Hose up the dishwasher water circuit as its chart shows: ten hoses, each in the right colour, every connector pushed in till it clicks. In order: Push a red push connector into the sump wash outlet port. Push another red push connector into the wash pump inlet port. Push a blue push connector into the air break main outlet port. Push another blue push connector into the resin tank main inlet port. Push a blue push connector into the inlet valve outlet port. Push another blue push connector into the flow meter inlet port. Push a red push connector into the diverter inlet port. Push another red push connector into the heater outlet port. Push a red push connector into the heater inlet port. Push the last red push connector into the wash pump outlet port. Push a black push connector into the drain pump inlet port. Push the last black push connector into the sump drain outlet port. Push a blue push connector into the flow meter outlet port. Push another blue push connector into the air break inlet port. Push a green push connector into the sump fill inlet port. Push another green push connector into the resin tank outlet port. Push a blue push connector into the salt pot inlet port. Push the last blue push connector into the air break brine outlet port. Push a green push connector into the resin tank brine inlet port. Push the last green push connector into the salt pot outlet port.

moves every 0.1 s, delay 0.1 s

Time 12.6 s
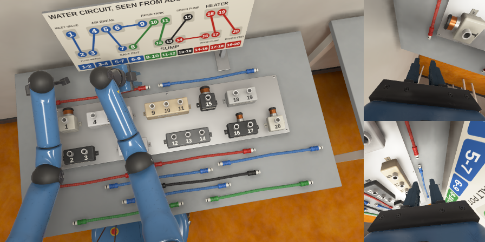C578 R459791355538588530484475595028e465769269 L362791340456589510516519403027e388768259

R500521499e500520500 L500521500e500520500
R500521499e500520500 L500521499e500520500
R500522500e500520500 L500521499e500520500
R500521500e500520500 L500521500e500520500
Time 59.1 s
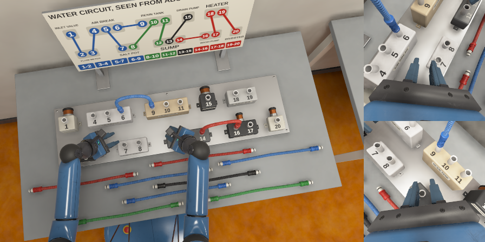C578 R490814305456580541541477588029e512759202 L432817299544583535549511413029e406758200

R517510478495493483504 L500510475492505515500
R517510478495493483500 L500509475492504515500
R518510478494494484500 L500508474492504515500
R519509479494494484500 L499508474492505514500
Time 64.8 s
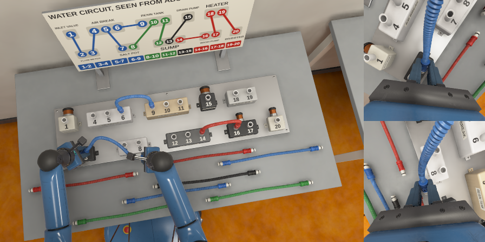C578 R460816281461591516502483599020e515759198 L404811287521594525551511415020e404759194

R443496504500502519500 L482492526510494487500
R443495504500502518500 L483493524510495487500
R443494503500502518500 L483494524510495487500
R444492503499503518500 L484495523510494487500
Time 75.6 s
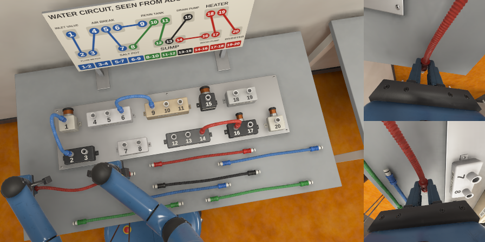C578 R444823263515599502485500599020e498757215 L351823250486599498515500401020e406759186

R496496499498500509500 L503495501501500491500
R498498499499500506500 L502497500501500494500
L502500500500500497500
R499501500500500501500 L501501500
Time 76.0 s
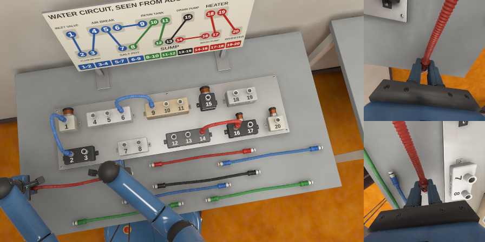C578 R443820263503600500485500599020e502758212 L352820250498600500515500401020e405759188

hold
R500501500
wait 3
R501502500
hold
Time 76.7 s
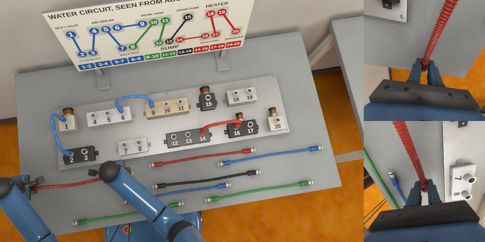C578 R442820263502600500485500599020e503758212 L352820250498600499515500401020e404759189

hold
hold
B500498500
B500493500
B500486500
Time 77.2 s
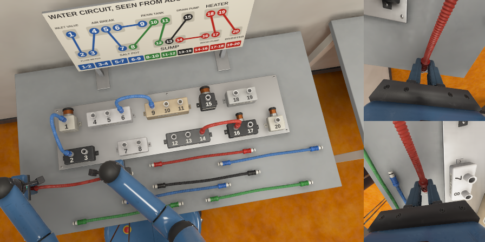C578 R443821263502600500485500599020e503758212 L352820250498600499515500401020e405759189

B500478500
B500471500
B500464500
B500458500
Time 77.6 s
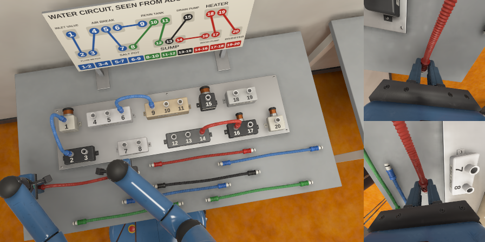C578 R451821265503600500485500599020e512758213 L361821251498600499515500401020e413759190

B500453500
B500449500
B500445500
B500442500
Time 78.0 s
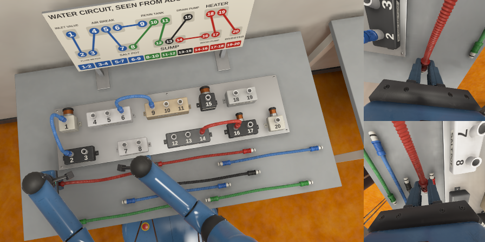C578 R472821268502600500485500599020e532758216 L381820254498600499515500401020e433759193

B500439499
B500437499
B500437500
B500438500
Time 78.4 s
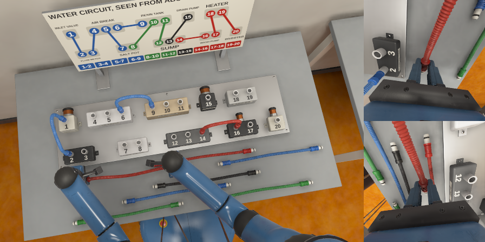C578 R498821272502600500485500599020e558758221 L408820259498600499515500401020e460759197

B500439500
B500442500
B500445500
B500449500
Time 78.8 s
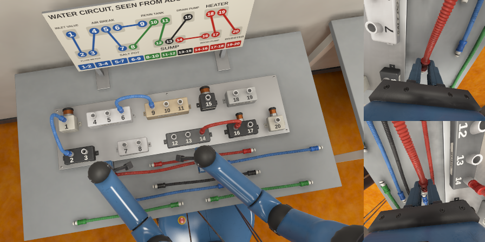C578 R525821276502600500485500599020e585758225 L434820263498600499515500401020e486759201

B500453500
B500459500
B501465500
B501471500
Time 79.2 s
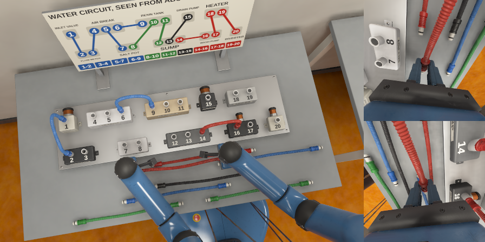C578 R546821279502600500485500599020e605758228 L455820266497600499515500401020e507759205

B500478500
B499486500
L498502499501500499500 B500494500
hold
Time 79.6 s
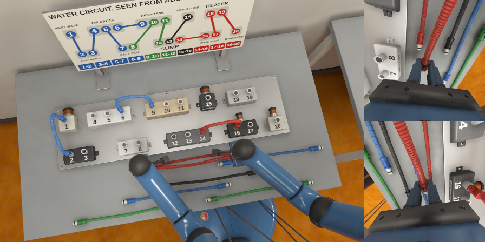C578 R556821281502600500485500599020e615758229 L465820268497600499515500401020e517759206

hold
hold
hold
hold
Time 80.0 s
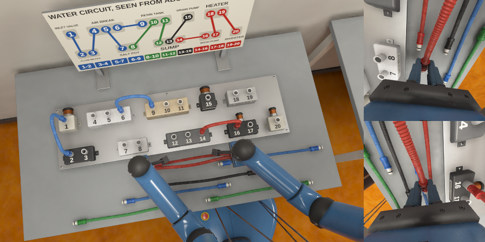C578 R555821281502600500485500599020e615758230 L465821268499600500515500401020e517759206

hold
hold
hold
R502499504500501502500 L511503504501499498500
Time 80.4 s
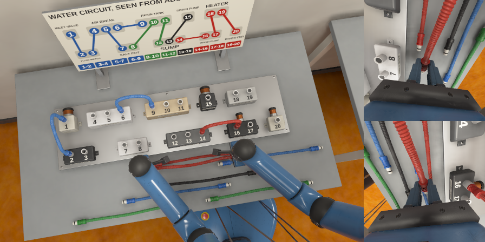C578 R556821281502600500485500599020e615758230 L465820268498600500515500401020e517759206

R506497508499501505500 L524504508503499496500
R510494512499502508500 L536504511504498494500
R512493515499503510500 L545504513505498492500
R514491517500503512500 L551504514506498491500
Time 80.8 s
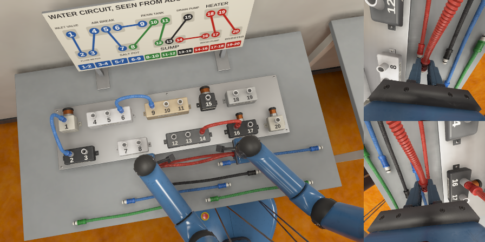C578 R558819284495600499487500599020e618758229 L474822271504600503517503401020e519759204

R515490518500503512500 L554504514506497490500
R514490518501503512500 L554503515506497489500
R513490518501504512500 L554503516506498488500
R512490519501504512500 L555502517506498488500
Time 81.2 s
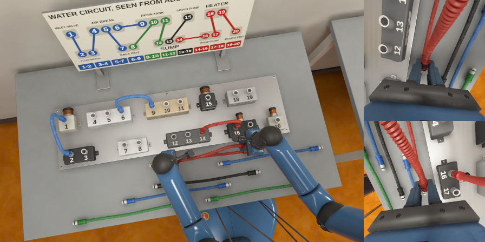C578 R564814292477597500491498600020e622759226 L497823277517598512521508403020e522759198

R512490520501504512500 L555501517506498488500
R511490521501504512500 L555499517506498487500
R510491522500504512500 L555499517506497486500
R509492523500504512500 L555498516505497486500
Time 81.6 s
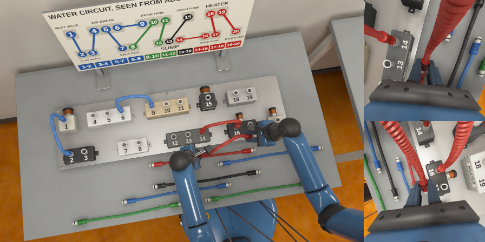C578 R570809301459591503498496600020e624759225 L521823284533592520526512404020e521758195

R508492524501504512500 L555497515505498486500
R506493526502505512500 L555496516505497486500
R505494528502505511500 L555495515505497486500
R504495530503506512500 L555494514505497487500
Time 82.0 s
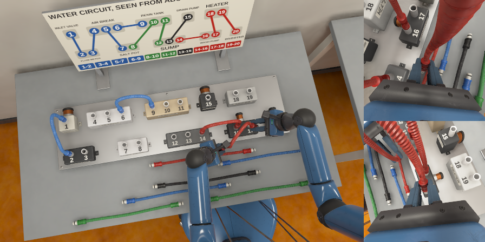C578 R573805312443582507506495600020e623759229 L546822291550582528533512406020e519758196

R503496531503506512500 L554493515504496486500
R501497532503506512500 L554492516504496486500
R500497533502507513500 L553491518504495486500
R498497534502508513500 L551490522504495486500
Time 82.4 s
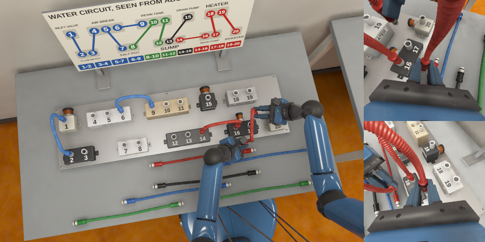C578 R575803325430570516515493599020e623758237 L570818297563569536540511409020e517759200

R497498535502508512500 L549489526504495486500
R498499534501507512500 L546489530503494487500
R498500531500507512500 L542489532502494488500
R498501526500506510500 L534490532501495490500
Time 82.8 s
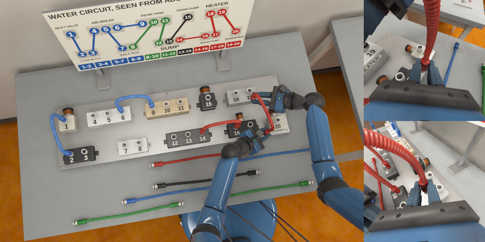C578 R574801340420555525527495596020e624755247 L591814307572553544549506413020e521759211

R499503521500505508500 L526493529501495492500
R500506514500504506500 L517497522501496495500
R500508508500502504500 L510501514500498497500
R500505503 L504502506500499499500
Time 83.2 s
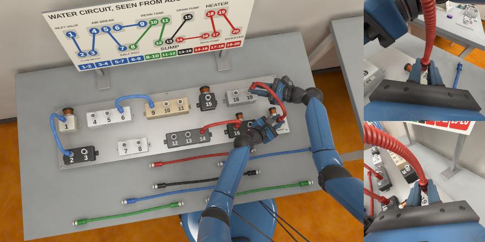C578 R573803350416544532535500594020e624752255 L604811319575543550555500417020e527757223

hold
R500501500
hold
hold
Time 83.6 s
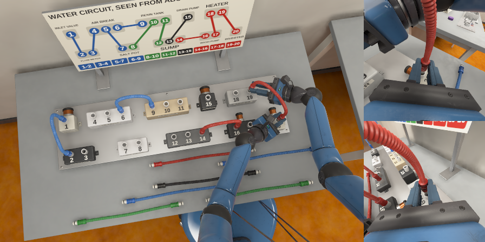C578 R573804351415542532535500594020e624752257 L605811321575543551556500417020e528756225

L500501501
hold
R499501500
hold
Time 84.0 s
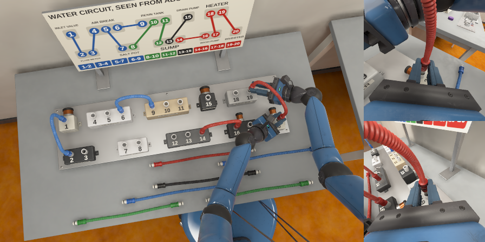C578 R573804351415543532535500594020e624752257 L605811321575543551556500417020e528756225

hold
hold
R500502500 L501502499
R500504500 L501504498
R500507500 L501507499
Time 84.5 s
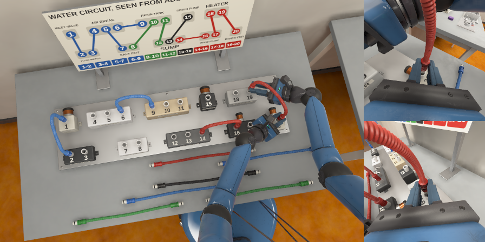C578 R573804351415543532535500594020e624751258 L605811321575543551556500417020e528756225

R500509499 L501509500
R500510499 L500510500
R500511500 L500511499
R500512500 L500512500
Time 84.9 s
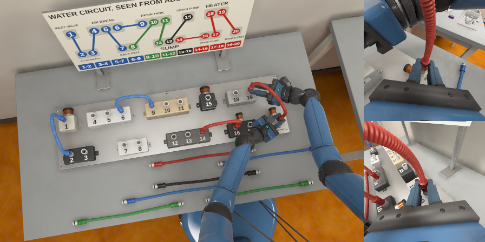C578 R573807351415542532535500594020e624751259 L605815321575542551556500417020e529756226

R499514500 L500514500
R498515500 L501515500
R497514500 L501514501
R496514501 L502514501
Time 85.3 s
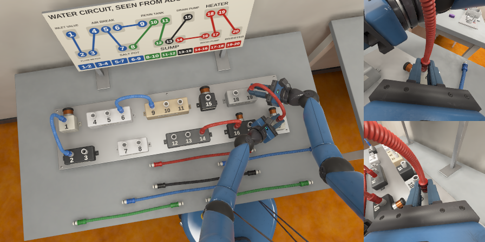C578 R574810351415542533535499593020e624749262 L605817321575541551556501417020e530755228

R496512501 L502512501
R497508500 L501507500
R498504500 L501504500
R498501500 L500501500
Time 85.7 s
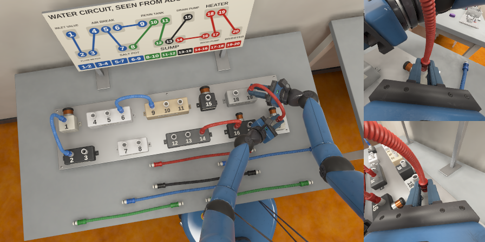C578 R574811351415542533536499593020e624749263 L605818321575542551556501417020e530755229

R498499500 L500499499
hold
hold
R498499500500500500510 L499499499500500500510
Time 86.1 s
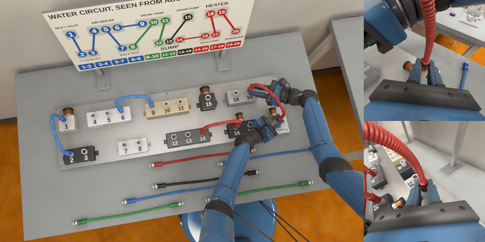C578 R574811351415543532535500594020e624750261 L605818321575543551556500417020e530755228

R499499500500500500509 L499499499500500499509
hold
hold
hold
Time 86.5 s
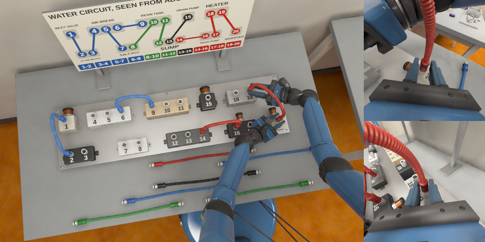C578 R573811351415543532535500594030e624750261 L605818321575542551556500417029e530755228

L500501500
R501501499 L499501500
R509497496 L492497495
R520491493 L485493489
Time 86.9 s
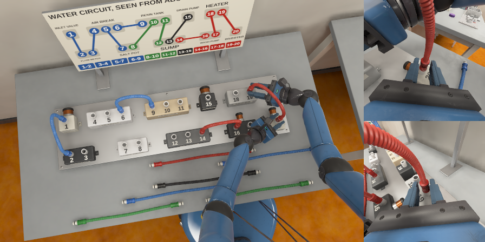C578 R574810351415543532535500594029e624750261 L604817320575542551556500417029e529755228

R530485491501500499500 L483493485500501501500
R537481490502500497500 L484495483500501502500
R542478491503499494500 L484499479499501504500
R545477492504498491500 L482504476498502506500
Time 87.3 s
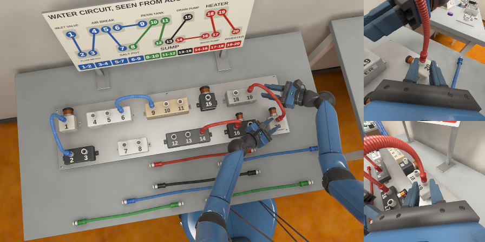C578 R588803347417545533535497594029e628753253 L597814314575544550555501417029e524758218

R544479491504497487500 L478507475497502507500
R540482487504497484500 L474509474496502509500
R532485482503496483500 L471509475495501510500
R524489477502496482500 L469509476495500511500
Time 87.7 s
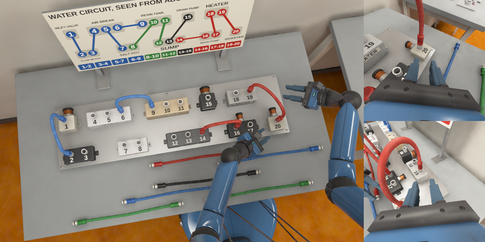C578 R606794342427560533530485594029e631755246 L587817302570556545553503415029e519759206

R517493473501496482500 L467509478495499511500
R510495469501495482500 L465509479495499512500
R503497467501495482500 L463508479494498513500
R498499465500495482500 L461507479493497514500
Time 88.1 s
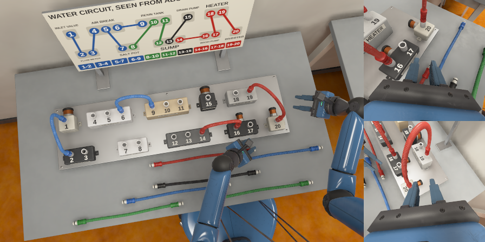C578 R613790329443577530518476595029e628758236 L571820293558570541553506415029e516758196

R493502465500494482500 L459507478492497515500
R490504467500493483500 L457506477492497515504
R488506472501493484500 L457505476492497516500
R486508477501493484500 L459505475491496517500
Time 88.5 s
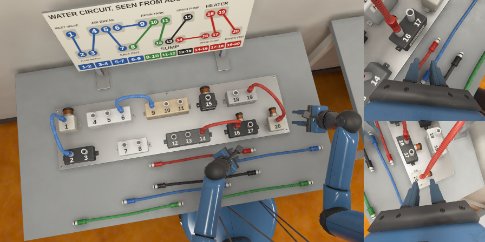C578 R610791314463589526503473596029e625759223 L553822283539585535555508417029e514757187

R484511484501493485500 L460504475491496517500
R483513490502493486500 L461503475492497517500
R481516494502492487500 L462502475492497517500
R479518497502492487500 L462501475492497517500
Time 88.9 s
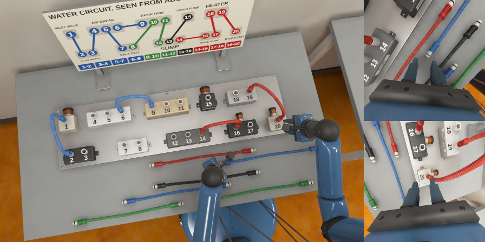C578 R602795308482595526486472595029e626759216 L535823272514596525557513419033e514755180

R476519499503492487500 L462500475492497517500
R473521498503491487500 L462499475492497517500
R472522496504491486500 L462497475492496517500
R471522495505491486500 L462496474492496517500
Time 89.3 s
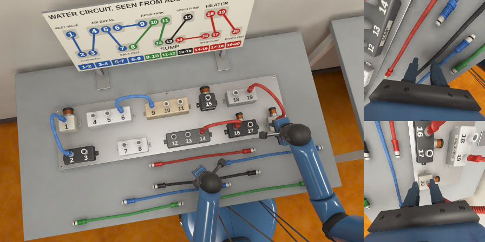C578 R591804307498596528468473591029e626759218 L518822261488598514558518420033e514754175

R471521493505491487500 L463496474491496516500
R472521490505491487500 L465495474491495516500
R475519491506492488500 L469495477492496515500
R479516492505493490500 L474495481493497512500
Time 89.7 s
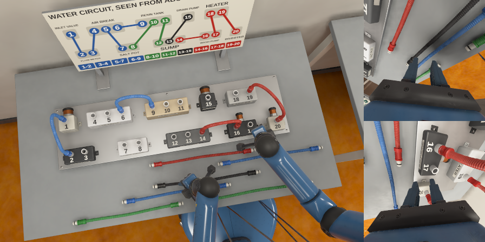C578 R579813304514592537451474583029e624759222 L502819249464593500559522422033e515752171

R483511495504494494500 L481496485495498509500
R488508497503496496500 L488497490497499507500
R495505498 L494499495498499504500
hold
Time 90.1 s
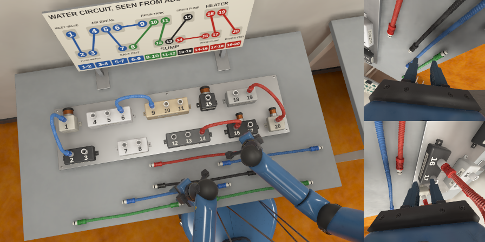C578 R572817302520588543442475578029e622759225 L495817244453588493558525422033e515752169

hold
R500501500
hold
B499504494
B496511484
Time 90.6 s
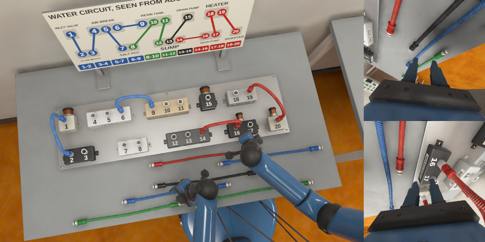C578 R572817302520588543442475578029e621759225 L495817244453588492558525422033e515752170

B493519473
B491526463
B489532455
B488537448
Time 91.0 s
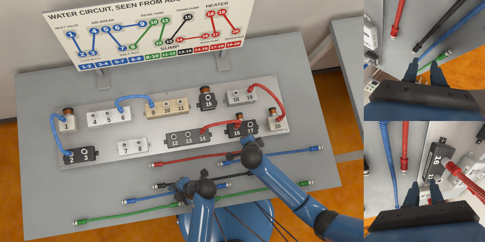C578 R574818298523588541449475582029e617759217 L492817246452588496552525418033e506752171

B487541442
B487543439
B487543439
B487542440
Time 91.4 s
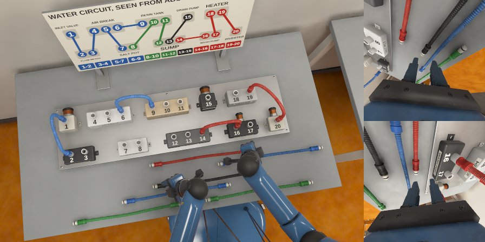C578 R575817289530588537463475590029e603759202 L485817252452588504537525410033e487752175

B487539444
B488535450
B490530457
B492523466
